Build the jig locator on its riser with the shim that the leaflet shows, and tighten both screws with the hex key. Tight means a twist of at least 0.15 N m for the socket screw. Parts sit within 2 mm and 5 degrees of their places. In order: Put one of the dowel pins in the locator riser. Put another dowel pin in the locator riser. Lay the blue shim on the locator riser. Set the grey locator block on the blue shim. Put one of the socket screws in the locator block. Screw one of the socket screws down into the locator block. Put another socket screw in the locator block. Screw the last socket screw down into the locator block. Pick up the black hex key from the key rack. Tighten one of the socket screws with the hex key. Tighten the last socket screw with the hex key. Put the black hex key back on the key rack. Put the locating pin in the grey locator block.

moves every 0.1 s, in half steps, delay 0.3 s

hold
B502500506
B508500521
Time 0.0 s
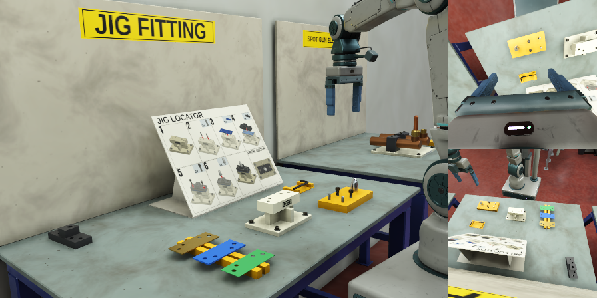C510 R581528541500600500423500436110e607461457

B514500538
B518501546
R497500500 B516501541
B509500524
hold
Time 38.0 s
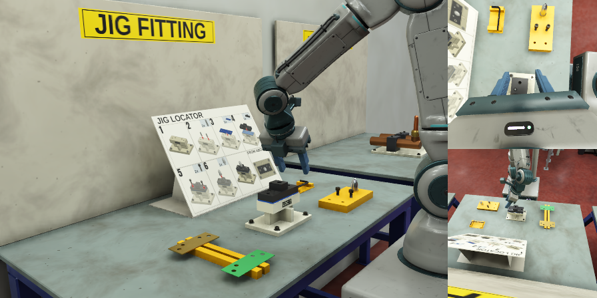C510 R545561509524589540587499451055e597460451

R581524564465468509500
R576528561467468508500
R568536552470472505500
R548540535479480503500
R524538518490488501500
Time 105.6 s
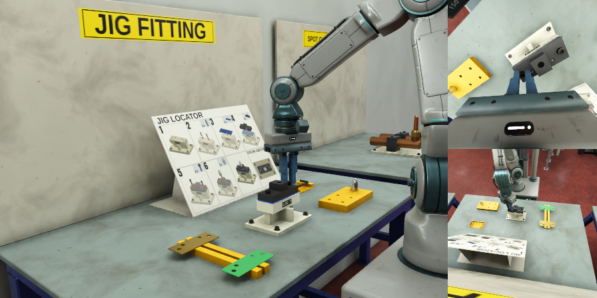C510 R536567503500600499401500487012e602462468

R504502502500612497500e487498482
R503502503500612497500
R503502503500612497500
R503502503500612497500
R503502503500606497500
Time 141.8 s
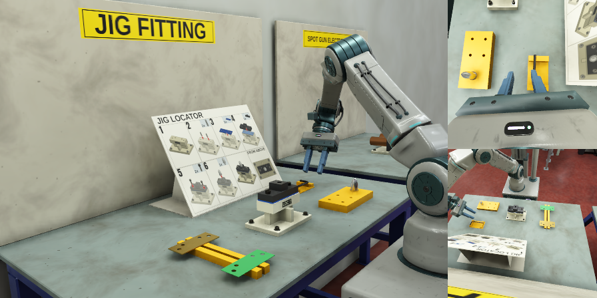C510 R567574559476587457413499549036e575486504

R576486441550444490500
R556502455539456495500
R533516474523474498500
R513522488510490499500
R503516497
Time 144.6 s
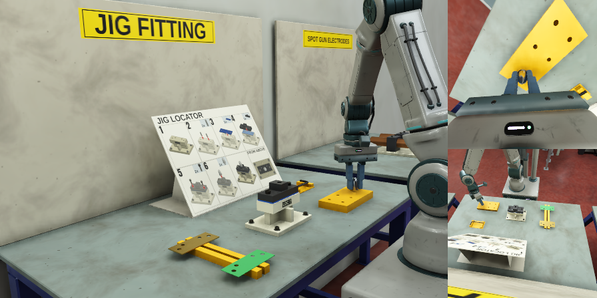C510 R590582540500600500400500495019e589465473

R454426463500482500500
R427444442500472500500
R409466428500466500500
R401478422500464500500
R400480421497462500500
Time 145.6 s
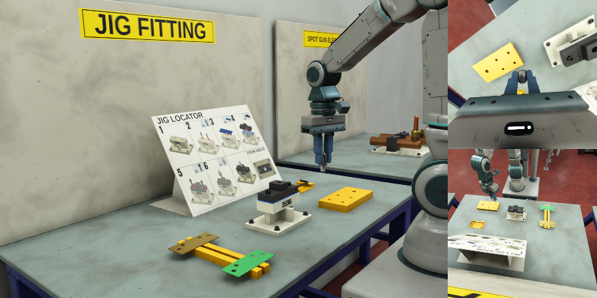C510 R556557514501600501412501452019e604459451

R416494436500470500500
R444510456499478501500
R470522478499488501500
R491518492
hold
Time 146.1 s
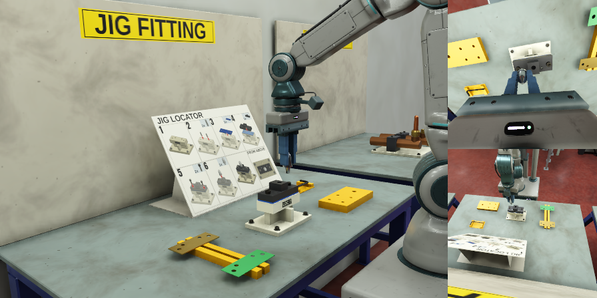C510 R532554495500600501431501427019e599460450

hold
hold
R500506500
R500512500
R500516500
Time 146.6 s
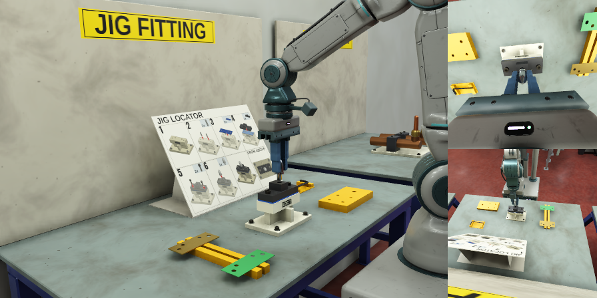C510 R529557493500600501434500425019e597460451

R500514500
R500514500
R500516500
R500518500
R500516500
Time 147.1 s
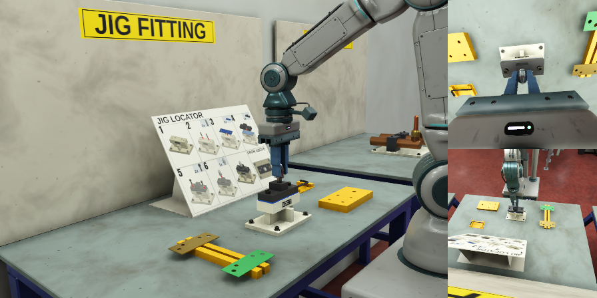C510 R529560493500600501433501425019e596460451

R500520500
R500522500
R500518500
R500514500
R500508500
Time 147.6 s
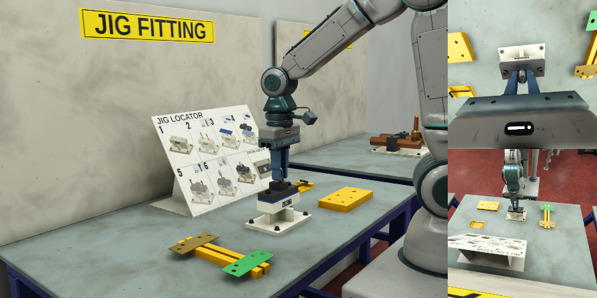C510 R529563493499600501433500425019e594460452

R500500500
hold
R500498500
hold
hold
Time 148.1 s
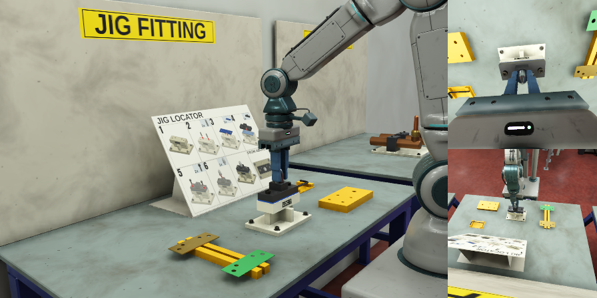C510 R529563493500600501433500425019e594460452

R500500500500500500531
hold
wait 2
R500490500
R500470500
R500446500
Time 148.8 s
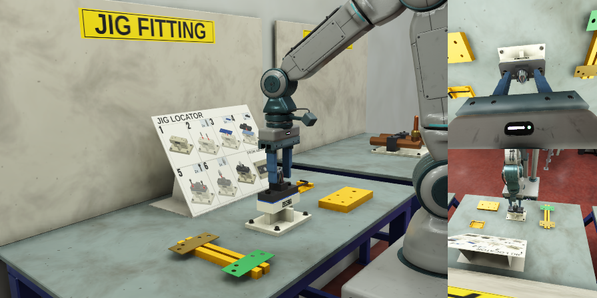C510 R529563493499600501433500425050e594460452

R500426500
R500416500
R500414500
R500428500
R500448500
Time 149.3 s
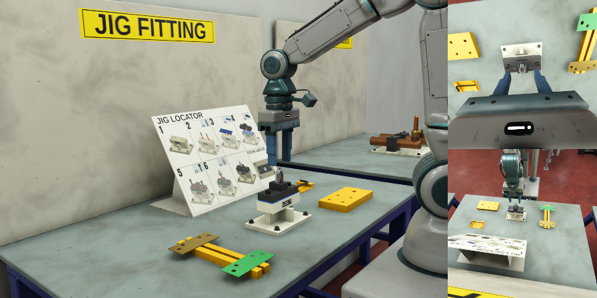C510 R529547493499600501433500425050e601459449

R499470501
hold
hold
hold
hold
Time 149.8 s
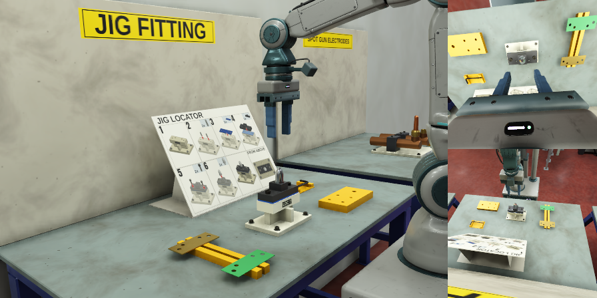C510 R529535493499600501433500425050e604459448

hold
hold
hold
hold
hold
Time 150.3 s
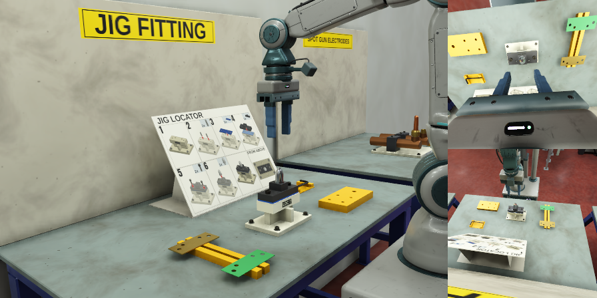C510 R529535493500600501433500425050e604459448

hold
hold
hold
hold
hold
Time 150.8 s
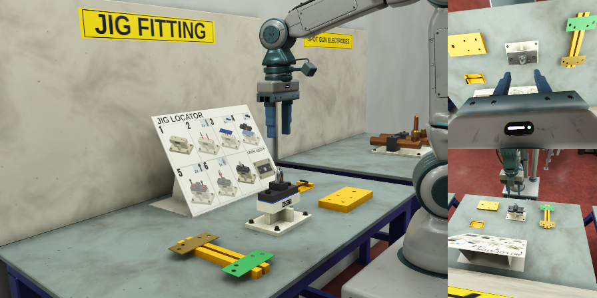C510 R529535493500600501433500425050e604459448

done
